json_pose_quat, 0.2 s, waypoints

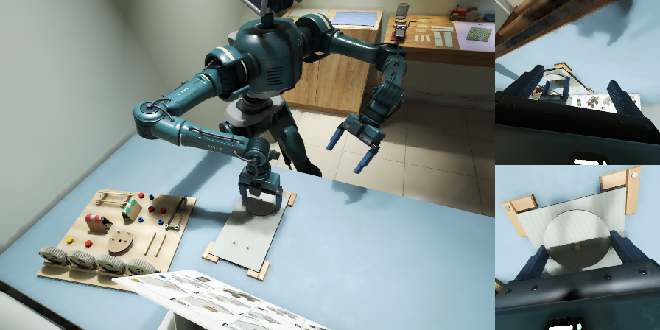R 381 -351 24, 0 0 -100, 87 49 0, 103. L 485 -107 127, -10 -56 -82, 98 -18 0, 110. Base. Camera 825 -676 712, -61 40 -69, 61 79 -9
{"right": {"position": [0.381, -0.351, 0.024], "rotation": [0.001, 0.505, 0.863, -0.001], "gripper": 0.103}, "left": {"position": [0.485, -0.107, 0.127], "rotation": [0.190, 0.735, 0.610, -0.228], "gripper": 0.110}, "base": [0.000, 0.000, 0.000]}

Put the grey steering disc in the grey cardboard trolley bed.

{"right": {"position": [0.379, -0.352, 0.022], "rotation": [0.001, 0.505, 0.863, 0.000], "gripper": 0.097}}
